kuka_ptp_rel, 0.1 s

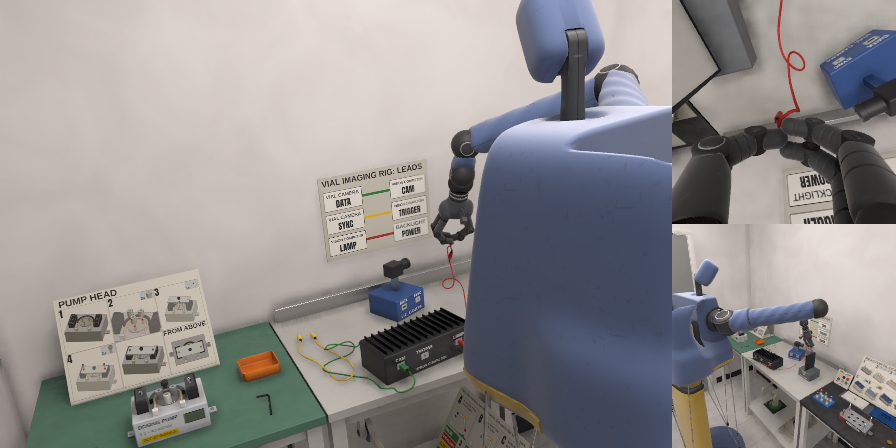R joints 114 57 -127 109 -62 -14 79, 808 -456 220, 37 -12 -92, 49 87 9, 0, tips 0 -7 159, 15 6 160, -15 6 160. Torso joints 821. Base. Camera -505 833 860, 81 -52 -29, -56 -82 -11

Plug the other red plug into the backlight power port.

PTP_REL {A1 -0.57, A2 -0.55, A3 0.23, A4 -1.94, A5 0.20, A6 1.14, A7 -0.90}
